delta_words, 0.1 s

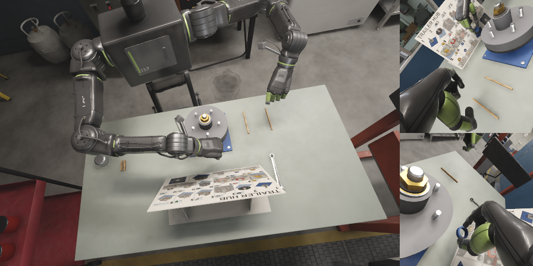R -34 783 260, 3 100 0, 98 -3 21, 13, tips 15 26 124, 16 63 125, 7 45 63, -10 43 55, -22 42 51. L 209 746 476, 1 100 0, 39 0 92, 27, tips 16 -18 107, 16 -76 108, 7 -43 74, -10 -40 66, -21 -39 60. Base. Camera 1761, -10 91 40, 99 11 0

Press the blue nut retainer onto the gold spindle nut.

R left 9 up 49 away 33 tipaway 1 cw 13 close 13t502516496i502484495m500500500r500500500l501500500 L right 0 tipaway 0 open 1t500500500i500500500m500500499r500500500l500500500
